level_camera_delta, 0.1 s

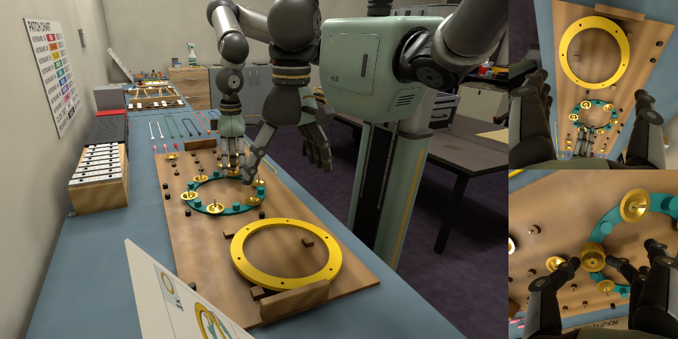R -64 358 800, 0 100 -3, 10 -3 -99, 37, tips 0 -29 145, 23 80 143, 0 26 147, -23 81 144. L 57 226 477, 0 100 0, -90 0 -43, 126, tips 0 76 145, 23 -74 147, 0 -74 147, -23 -74 147. Base. Camera 1239, 0 43 90, 100 0 0

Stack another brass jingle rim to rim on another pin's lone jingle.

R501501500500500500485t500507498i500500501m500489497r500500500 L500500500 B500500500
